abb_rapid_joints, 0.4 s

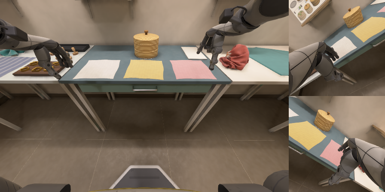R joints 111 89 -79 118 -93 75 -123, 529 -250 974, 10 0 -100, 100 0 10, 73, tips 9 -10 133, 17 111 135, 7 47 82, -11 44 71. L joints 82 104 -50 125 -89 74 -132, 471 318 954, 10 0 -99, -99 0 -10, 55, tips 13 -15 134, 24 -86 136, 7 -86 135, -11 -87 131. Torso joints 454. Base. Head 0 46. Camera 134 0 1154, 69 0 -72, 0 -100 0
T_ROB_R: MoveAbsJ [111.1,88.6,-79.3,117.6,-92.6,74.6,-123.5], vmax, fine, tool0;
T_ROB_R: g_MoveTo 73.0;
T_ROB_R: Set_thumb [8.8,-10.0,132.6];
T_ROB_R: Set_index [16.6,111.4,134.6];
T_ROB_R: Set_middle [6.5,46.9,82.0];
T_ROB_R: Set_ring [-10.7,43.7,71.1];
T_ROB_L: MoveAbsJ [82.1,103.7,-50.1,125.3,-89.2,74.0,-131.9], vmax, fine, tool0;
T_ROB_L: g_MoveTo 54.8;
T_ROB_L: Set_thumb [12.7,-14.9,134.2];
T_ROB_L: Set_index [24.5,-86.0,135.6];
T_ROB_L: Set_middle [6.8,-85.8,135.4];
T_ROB_L: Set_ring [-11.5,-86.9,131.2];
Set_torso [454.5];
Set_base [0.0,0.0,0.0];
Set_head [0.0,45.9];

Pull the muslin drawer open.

T_ROB_R: MoveAbsJ [110.7,87.7,-79.5,118.0,-93.4,74.4,-122.2], vmax, fine, tool0;
T_ROB_R: g_MoveTo 59.4;
T_ROB_R: Set_thumb [10.8,1.3,134.1];
T_ROB_R: Set_index [16.2,103.2,135.5];
T_ROB_R: Set_middle [6.8,46.5,81.4];
T_ROB_R: Set_ring [-10.7,43.7,71.2];
T_ROB_L: g_MoveTo 54.9;
T_ROB_L: Set_thumb [12.3,-14.3,133.9];
T_ROB_L: Set_index [24.5,-86.2,135.6];
T_ROB_L: Set_ring [-11.5,-86.3,131.1];
Set_base [-0.1,0.0,0.0];
